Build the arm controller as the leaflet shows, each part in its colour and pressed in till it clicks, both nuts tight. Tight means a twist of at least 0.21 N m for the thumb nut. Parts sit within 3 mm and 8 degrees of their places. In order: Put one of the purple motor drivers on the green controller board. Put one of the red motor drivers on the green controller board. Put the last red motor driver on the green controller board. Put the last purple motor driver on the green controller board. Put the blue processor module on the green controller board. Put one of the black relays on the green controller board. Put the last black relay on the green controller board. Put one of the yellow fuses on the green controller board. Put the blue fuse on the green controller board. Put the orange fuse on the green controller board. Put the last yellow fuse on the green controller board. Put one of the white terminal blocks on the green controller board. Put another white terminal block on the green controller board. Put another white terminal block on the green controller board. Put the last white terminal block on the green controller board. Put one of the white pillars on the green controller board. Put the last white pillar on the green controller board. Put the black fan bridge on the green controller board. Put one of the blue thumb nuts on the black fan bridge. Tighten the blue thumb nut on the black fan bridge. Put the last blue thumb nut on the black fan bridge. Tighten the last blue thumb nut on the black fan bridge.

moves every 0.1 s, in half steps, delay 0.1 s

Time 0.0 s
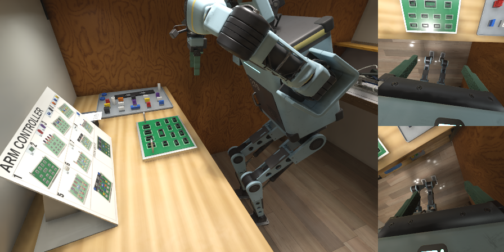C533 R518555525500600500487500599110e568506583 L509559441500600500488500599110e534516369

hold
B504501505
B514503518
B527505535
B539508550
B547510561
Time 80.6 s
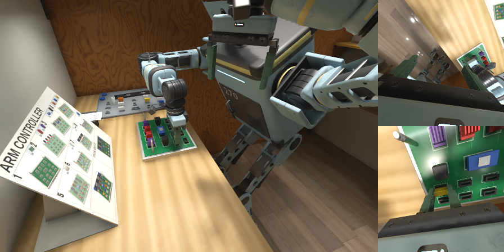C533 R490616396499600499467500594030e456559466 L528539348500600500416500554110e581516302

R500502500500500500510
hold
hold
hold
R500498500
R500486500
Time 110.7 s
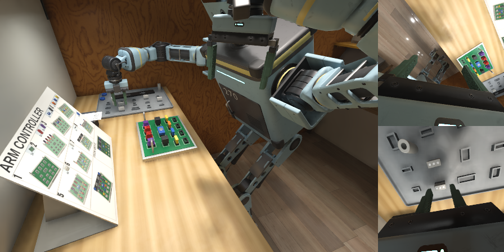C533 R410614473499600500594501533043e463557530 L528539348500600500416500554110e581517303

R497534501
R500526500
R503516499
hold
hold
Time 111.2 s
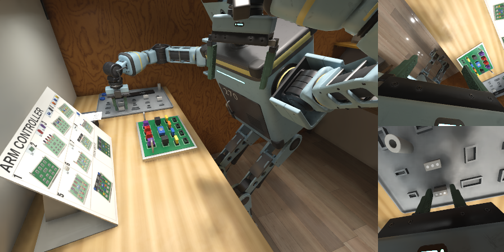C533 R409621473500600500595500532043e463559529 L528539348500600500416500554110e581517303

R500500500500500500477
hold
hold
hold
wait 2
R500490500
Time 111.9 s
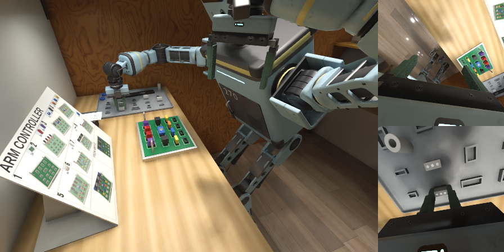C533 R409621473500600500595500532029e463559529 L528539348500600500416500554110e581517303

R500476500
R500454500498498499500e501478503
R501434498498492499500
R511416488500480500500
R530412475500470500500
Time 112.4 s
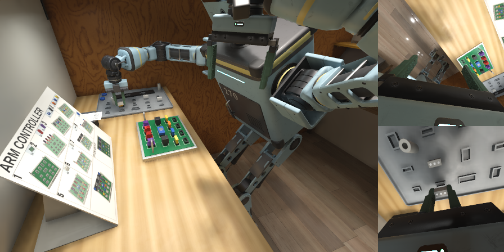C533 R409611473500600499594501535029e463555530 L528539348500600500416500554110e581517303

R551432457500464500500
R569460442501464498500
R579484432501464498500
R582496431500464500500e490492481
R584500430500462500500e489492478
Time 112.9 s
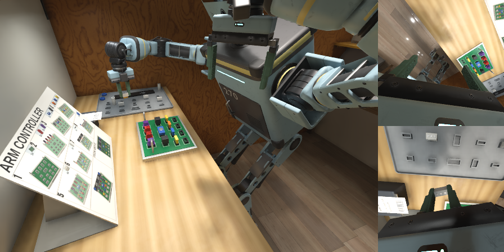C533 R424596461499600500578501563029e462551528 L528539348500600500416501554110e581517303

R584498430499462497500e485494469
R583500429499464497500
R583502429498464499500
R584500430498464499500
R583498432500464500500
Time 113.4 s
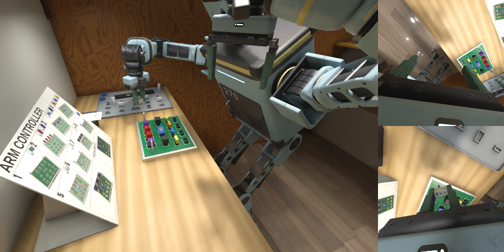C533 R448596442499600500551501586029e458550519 L528539348501600500416501554110e581517303

R584498430500464500500e480492432
R583500429500464500500e484488422
R582500431500464500500e486492417
R584500430499462497500e491496408
R584500430499464497500e496494409
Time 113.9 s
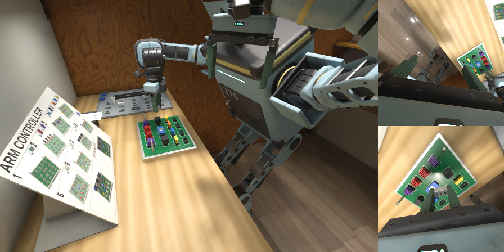C533 R471596423499600500519500598029e453548499 L528539348500600500416500554110e581516303

R584500430498464499500
R582508431500464500500
R580520434500464500500
R563544448500464500500
R544566462498468499500
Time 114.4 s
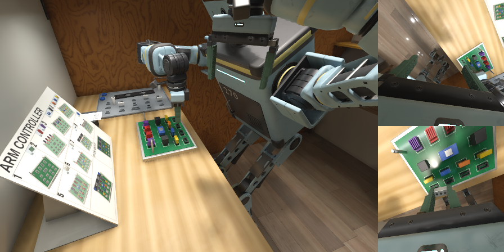C533 R494598405500600500484500599029e455548472 L528539348501600500416501554110e581516302

R522566480498480499500
R507550495499490502500
R502526501
hold
R500500500
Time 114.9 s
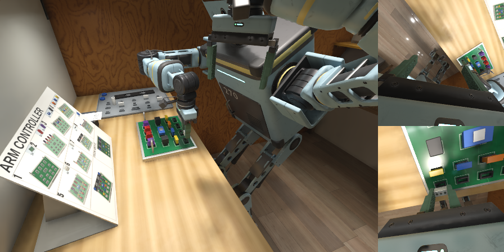C533 R500612400499600499467500594029e456556464 L528539348500600500416501554110e581516302

hold
hold
R498508499
R496518498
R498524499
R500524500
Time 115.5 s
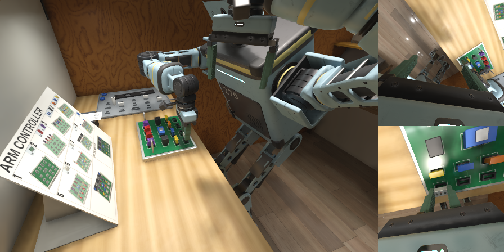C533 R500615400499600499467500595029e456557464 L528539348500600500416500554110e581516302

R500522500
R502526501
R500526500501500498500
hold
R500512500e500502500
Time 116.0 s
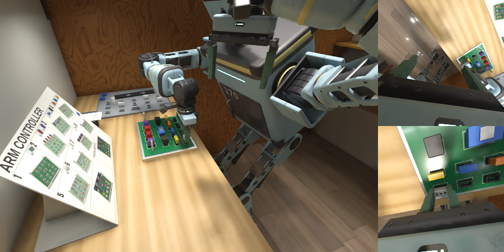C533 R500617400499600499467501595029e457559464 L528539348500600500416500554110e581516302

R502504501e498492499
R502502501e500498500
Re500502500
hold
hold
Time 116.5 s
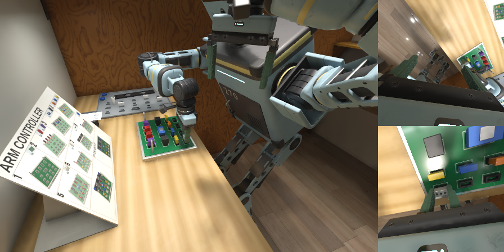C533 R500617400499600499467500595029e456558464 L528539348500600500416500554110e581516303

R500500500500500500500
hold
hold
hold
R500500500500500500510
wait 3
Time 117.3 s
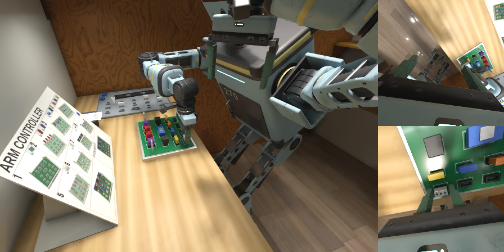C533 R500617400499600499467500595039e456558464 L528539348500600500416500554110e581517303

hold
R500490500
R500476500
R500456500
R498438504501504498500
R481432517501514498500
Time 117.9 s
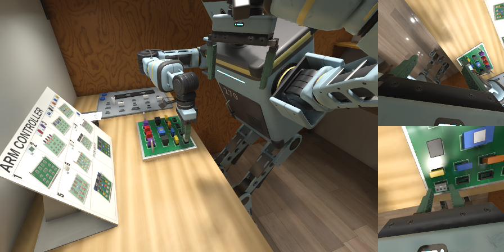C533 R500610400499600499468500595039e456555464 L528539348500600500416500554110e581517303

R460432535500526500500
R442454555500534500500
R429482566500534500500
R424500572501534498500e491500598
R423504574503534499500e497500601
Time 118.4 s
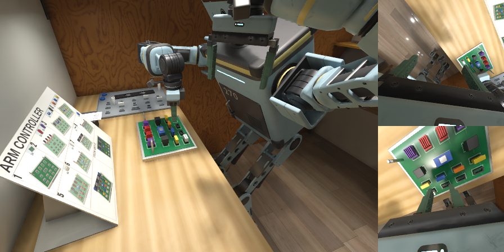C533 R486598413500600499494501600039e453549480 L528539348500600500416500554110e581517303

R423504574502534501500e504500596
R424504572502534501503
R424502572500534500500
R424502572500534500500
R423504574502534501500
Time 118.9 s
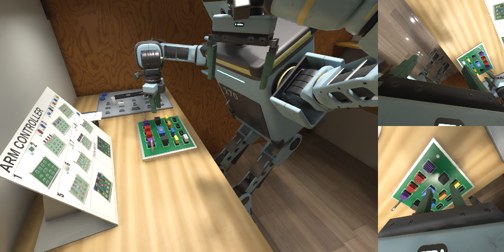C533 R464599432500600500526500596042e454550507 L528539348500600500416500554110e581517302

R424504572502532501500
R424504572500532500500
R424504572500534500500e525500555
R424502572502534501500e522498547
R424502572502534501500e522500542
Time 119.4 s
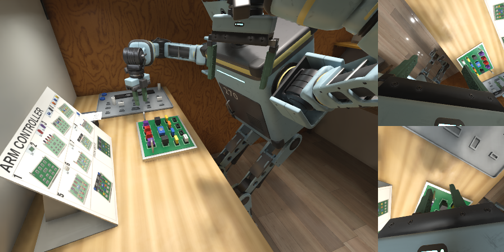C533 R443600452500600500556500583042e461552526 L528539348500600500416500554110e581516302

R426502571502534501500
R424502572501534503503
R424506572500534500500
R424502572500534500500
R426506571502534501500
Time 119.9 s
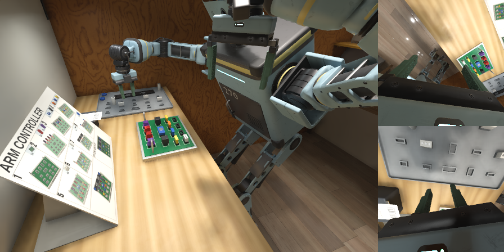C533 R422601471501600500579500561045e466552534 L528539348500600500416500554110e581516302

R427510569502532501500
R438530559501530503500
R452552546501530503500
R471558527502522501500e497510496
R487550511
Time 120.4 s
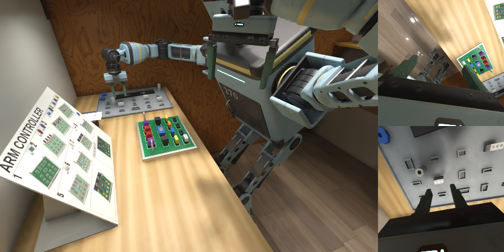C533 R405609487501600500594499535045e466555535 L528539348500600500416500554110e581516302

R497530501499502502500
hold
hold
hold
hold
R500516500500502500500
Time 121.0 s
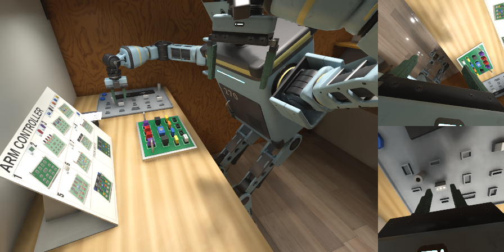C533 R404614488500600500594500533045e466556535 L528539348500600500416500554110e581517303

R500530500
R501530498
R501522498
R500514500
hold
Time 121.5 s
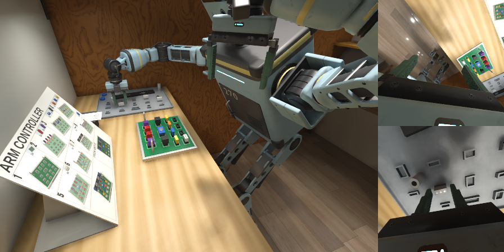C533 R404620487500600500595500532045e466558534 L528539348500600500416500554110e581517303

hold
R500500500500500500475
hold
hold
R500500500
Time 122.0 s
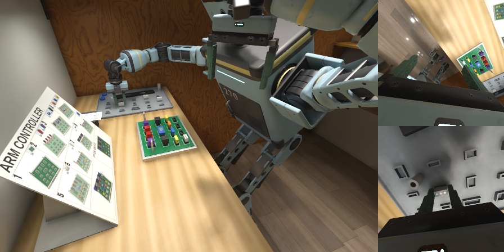C533 R404621487500600500595500532030e466558534 L528539348500600500416500554110e581517303

hold
hold
R500490500
R500476500
R501454498500498500500
R505436496500492500500
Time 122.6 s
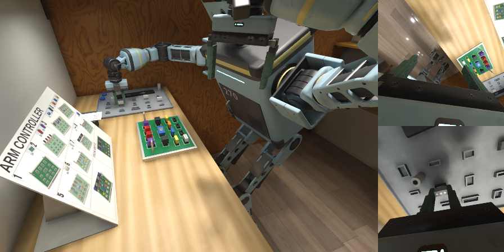C533 R404617487500600500595500532029e466558534 L528539348500600500416500554110e581517303

R518422485500480500500
R534420471500470500500
R556442453500466500500
R571470441501464498500e503484504
R578488433501462498500
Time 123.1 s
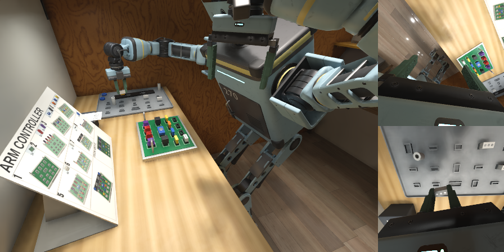C533 R414599479499600500584501554029e467553536 L528539348500600500416500554110e581517303

R579496432499462497500
R581502433499464497500
R581502433498464499500
R582500431498464499500
R583500429500464500500
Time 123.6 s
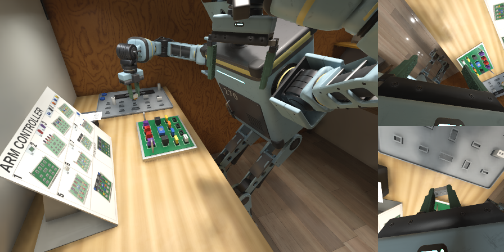C533 R436598462499600500560501580029e466552534 L528539348500600500416501554110e581517303

R582502431501464498500e477494460
R581502433499462497500e477492455
R581500433498462499500e475494445
R582498431500464500500e473494437
R582500431501464498500e473494425
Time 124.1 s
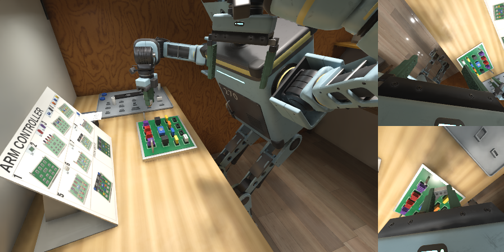C533 R459599443499600500529500596029e459550522 L528539348500600500416501554110e581517303

R579500432498464499500e477494421
R581500433498464499500e480494416
R582500431500464500500e482492408
R582504431500462500500
R579512436500464500500
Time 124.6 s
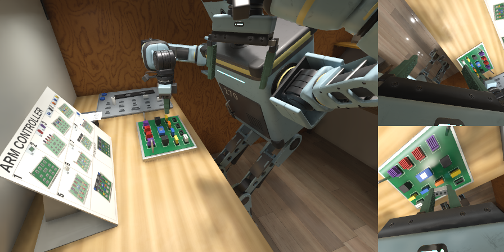C533 R482599425499600500494500600029e453548499 L528539348500600500416501554110e581517303

R566536447498466499500
R546558462498468499500
R525562480499478497500
R509550491500490500500
R501526498
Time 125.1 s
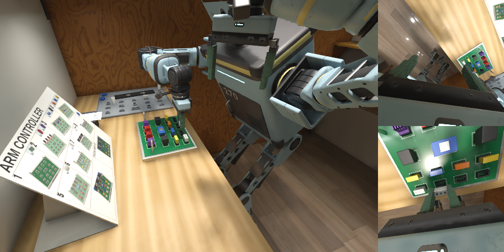C533 R495611414500600500468500595029e453555480 L528539348500600500416501554110e581517303

R500508500
hold
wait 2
R499506502
R499512502
R500518500
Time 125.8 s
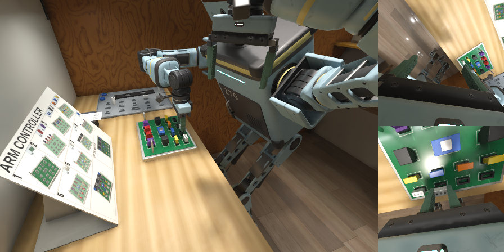C533 R495613414499600500467500595029e453557479 L528539348500600500416500554110e581517303

R500522500
R502522501e500506500
R502526501
R502524501
R502520501
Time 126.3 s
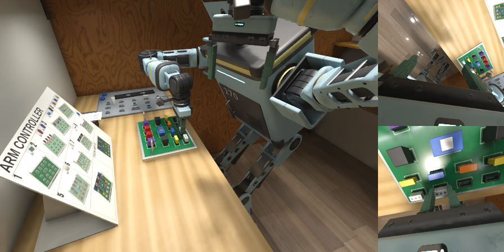C533 R495617414499600499467500595029e453559479 L528539348500600500416500554110e581517303

R502512501
R502504501
R502502501
hold
hold
R502502501501500498510
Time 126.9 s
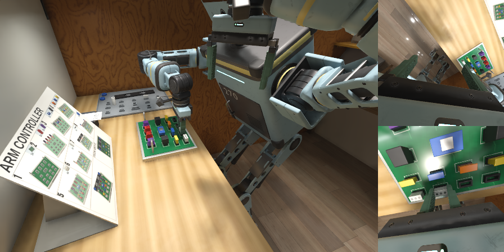C533 R495617414499600500467500595029e453559479 L528539348500600500416500554110e581517303

hold
hold
hold
R500492500
R498480499
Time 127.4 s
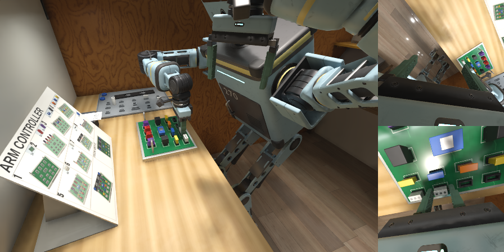C533 R495617414500600500467500595039e453559479 L528539348500600500416500554110e581517303

R497462501
R498444504500504500500
R484444521500514500500
R462464552500530500500
R445484575500542500500e499486605
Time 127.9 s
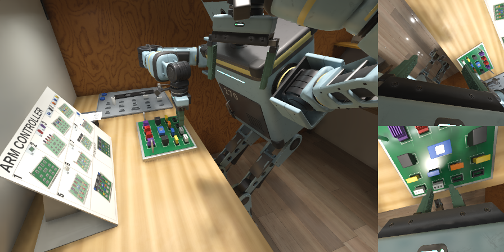C533 R492605417500600500475500597039e453553482 L528539348500600500416500554110e581517303

R440496583501544498500
R439502585501546498500
R442506584502546501500
R444504588502544501503
R447504592500544500500
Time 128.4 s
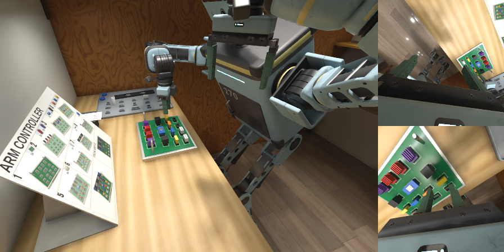C533 R476605440500600500517500598039e456553512 L528539348500600500416500554110e581517302

R452504595500544500504e551500606
R458504596502544501500e557496600
R465504597502546501500
R470502600502546501500
R476504601503544499500
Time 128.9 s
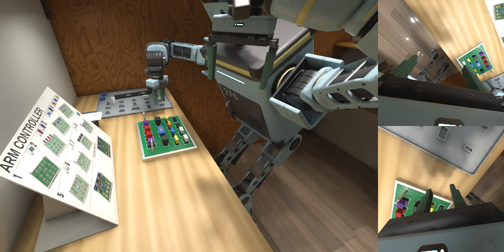C533 R464606466500600500557500582043e470553541 L528539348500600500416500554110e581517303

R481504601500544500500
R482504602500546500500
R486504604502544501500
R488508601502542501500
R489516590500540500500
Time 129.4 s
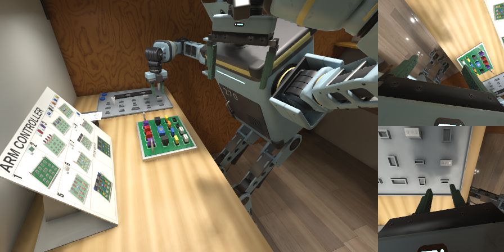C533 R459607494500600500586500551043e494555561 L528539348500600500416500554110e581517303

R490526568501532498500
R496536537502518501500
R499532511502506501500
hold
R500502500
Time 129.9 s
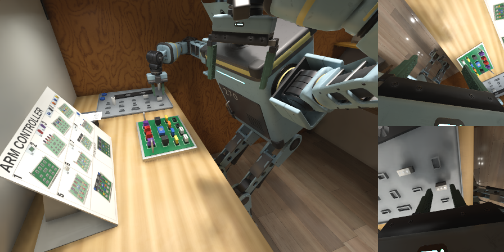C533 R457614506501600500594499533043e505555567 L528539348500600500416500554110e581517303

R500500500
hold
hold
R501514498
R504528497499502502500
R503532499
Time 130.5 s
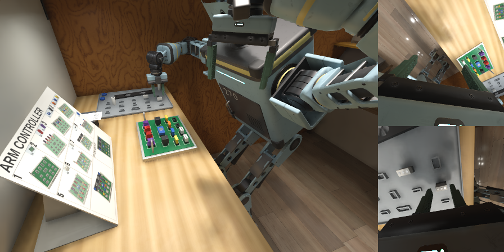C533 R457615506500600500594500533043e505555567 L528539348500600500416500554110e581517303

R502526501
R500514500
hold
R500500500
R500500500500500500477
